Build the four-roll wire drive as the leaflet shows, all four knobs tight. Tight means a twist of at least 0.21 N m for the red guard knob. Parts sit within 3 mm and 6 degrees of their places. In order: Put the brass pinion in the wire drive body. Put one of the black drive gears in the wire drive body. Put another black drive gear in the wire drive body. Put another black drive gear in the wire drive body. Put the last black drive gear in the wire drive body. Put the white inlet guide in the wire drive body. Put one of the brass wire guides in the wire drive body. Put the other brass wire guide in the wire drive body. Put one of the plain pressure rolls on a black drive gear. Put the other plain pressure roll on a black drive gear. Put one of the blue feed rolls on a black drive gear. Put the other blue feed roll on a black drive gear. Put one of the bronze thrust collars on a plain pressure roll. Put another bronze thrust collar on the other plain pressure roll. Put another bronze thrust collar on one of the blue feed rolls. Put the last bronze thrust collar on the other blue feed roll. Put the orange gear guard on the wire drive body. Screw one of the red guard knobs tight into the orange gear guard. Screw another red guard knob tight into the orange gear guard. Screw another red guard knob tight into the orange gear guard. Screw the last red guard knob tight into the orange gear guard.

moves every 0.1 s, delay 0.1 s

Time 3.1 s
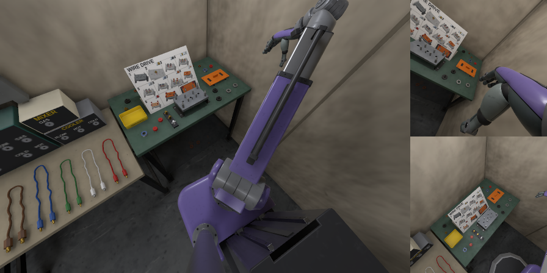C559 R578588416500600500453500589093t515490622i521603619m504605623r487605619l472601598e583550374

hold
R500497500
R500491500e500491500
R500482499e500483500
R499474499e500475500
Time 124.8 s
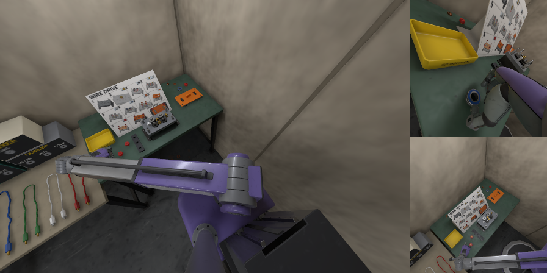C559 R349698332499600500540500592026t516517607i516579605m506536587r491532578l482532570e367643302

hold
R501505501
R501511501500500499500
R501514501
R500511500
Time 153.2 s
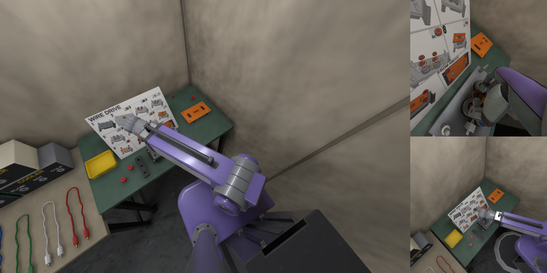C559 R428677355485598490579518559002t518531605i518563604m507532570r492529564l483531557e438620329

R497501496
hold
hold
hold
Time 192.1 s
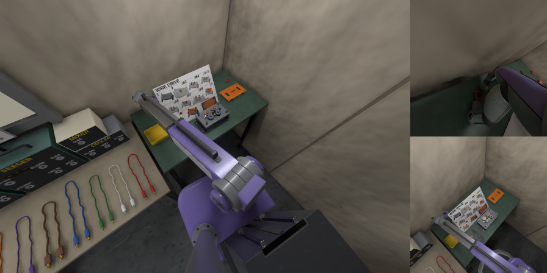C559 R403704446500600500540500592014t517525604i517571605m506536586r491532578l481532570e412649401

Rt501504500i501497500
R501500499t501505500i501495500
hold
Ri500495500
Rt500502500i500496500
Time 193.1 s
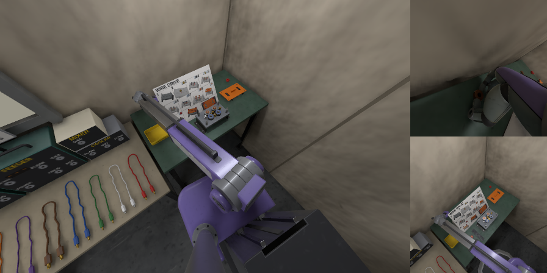C559 R403704446500600500540500592005t518529604i518564604m506535583r491531575l482531567e412649401

Rt500506498i501493498m500498496r500499496l502500496
Rm500499496r500499496l501500496
Rm500499496r500499496l501499496
Ri501493497m500499496r500499496l501499496
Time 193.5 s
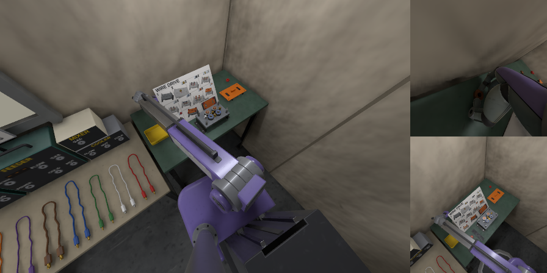C559 R403704446500600500540500592004t518530604i518564605m506533579r492530572l483531562e412649401

Rm501499496r500499496
R501498499m501499496r500499496l500500498
R501492497500498500500m500499496r500499496
R501485492500495500500
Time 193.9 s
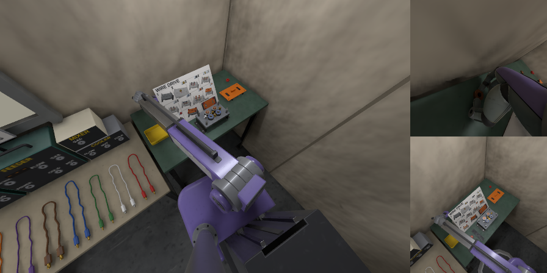C559 R403704446500600500539500592003t518530604i518564605m507532573r492528567l483530558e413648400

R501482480500487499500t501506497m500500497r500500497l500501499
R501485467499480498500
R501489457499474498500
R501490452499471499500i501495498m500501499r500501497
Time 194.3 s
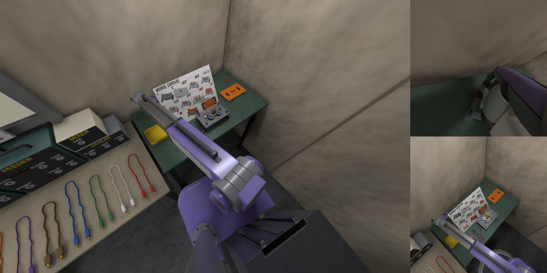C559 R403698437502600500521500598002t518530605i518563604m507532571r492528565l483531557e418643389

R503490450499469499500
R505491449498468498500
R507491448498466498500
R511490446497465499500
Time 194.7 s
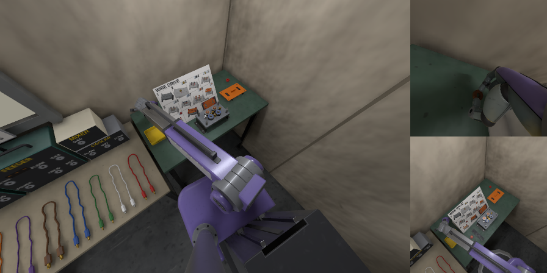C559 R404695418505600500479501598003t518530605i518563604m507533570r492529564l483531557e430639372

R517490446497463499500
R522490448496461499500
R532489449495457499500
R541488450495453499500
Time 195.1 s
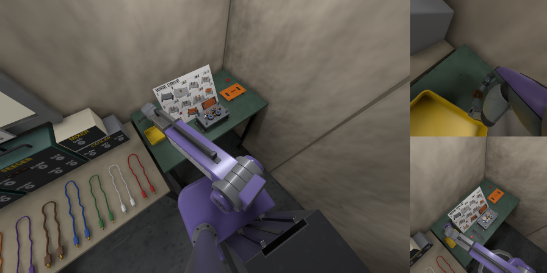C559 R412691395508600499429506570003t518530605i518563604m507533570r492529564l483531557e448634360

R552488457494451499500
R559488467494452499500
R565487480493456499500
R568487491494462499500
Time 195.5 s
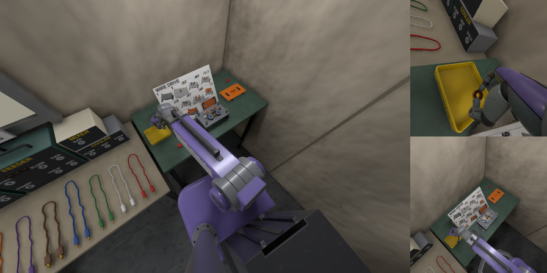C559 R430687382510599500403510521003t518530605i518563604m507533570r492529564l483531557e470630360

R570488504495472498500
R570488513496481498500
R568488522497492497500
R566488527498500497500t500506495
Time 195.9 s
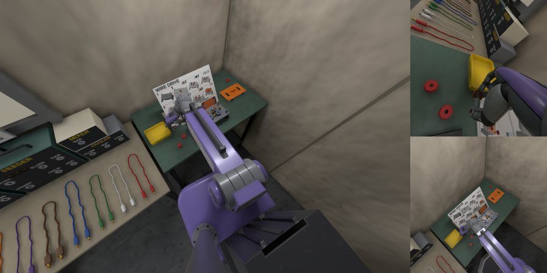C559 R456683383512599499402511486003t518530605i518563604m507533570r492529564l483531557e490626369

R566488529499506496500
R566489528500509496500
R567488526501511496500
R567489524501512496500
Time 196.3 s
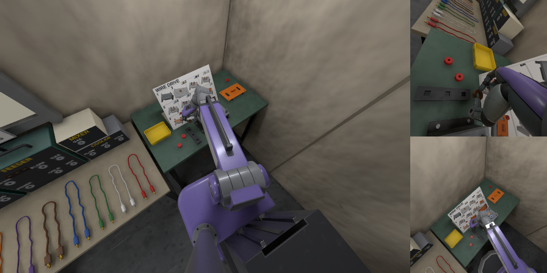C559 R481679394515599498401515494002t518531605i518563604m507533570r492529564l483531557e509622376

R562491521501512496500
R556495518501512496500
R543499514501510497500
R530503509501507498500
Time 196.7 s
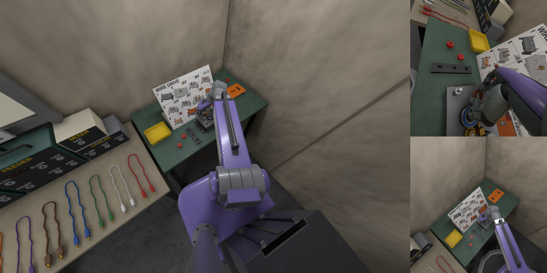C559 R504676401518598497402518509002t518531605i518564604m507533570r492529564l483531557e525620379

R516503505
hold
hold
hold
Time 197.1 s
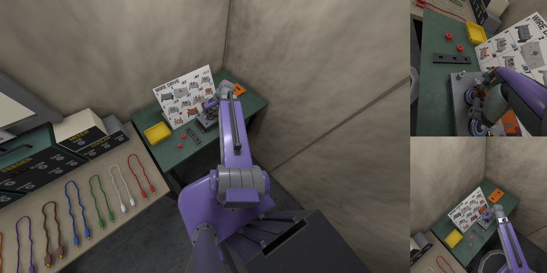C559 R510677403519598497403519514002t518531605i518564604m507533570r492529564l483531557e528620380

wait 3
R500500500
hold
Ri501495499
hold
hold
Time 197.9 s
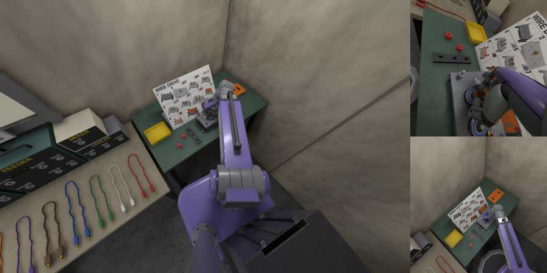C559 R509677403519598497403519514003t518531604i519564605m507533570r492529564l483531557e527620380

R500500499
R500501499
R500503499
R500504499
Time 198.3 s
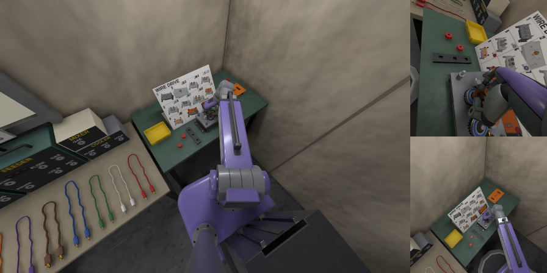C559 R509678403519598497403519514003t518531604i519565606m507533570r492529564l483531557e527621379

R500505499
R500505500
R500505500
R500505500
